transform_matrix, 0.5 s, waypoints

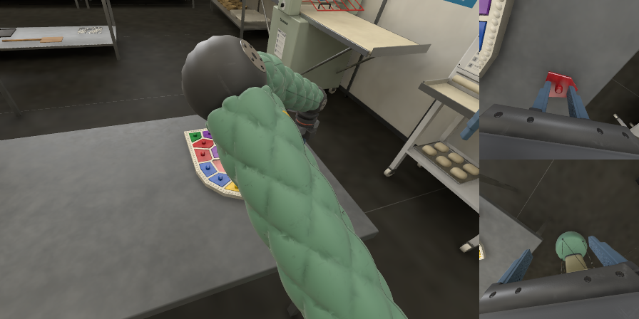R 638 67 307, 0 0 -100, 0 -100 0, 110. L 788 470 21, 0 0 -100, 81 -58 0, 32. Base. Camera 58 520 615, 70 15 -69, 28 -96 8
right matrix: 1.000 0.000 -0.002 0.638 0.000 -1.000 -0.002 0.067 -0.002 0.002 -1.000 0.307; gripper: 0.110
left matrix: 0.581 0.814 -0.002 0.788 0.814 -0.581 0.002 0.470 0.000 -0.002 -1.000 0.021; gripper: 0.032
base: 0.000 0.000 0.000

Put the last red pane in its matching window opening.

right matrix: 1.000 0.000 -0.001 0.638 0.000 -1.000 -0.001 0.068 -0.001 0.001 -1.000 0.307
left matrix: 0.594 0.805 0.000 0.789 0.805 -0.594 -0.006 0.470 -0.005 0.004 -1.000 0.021; gripper: 0.009
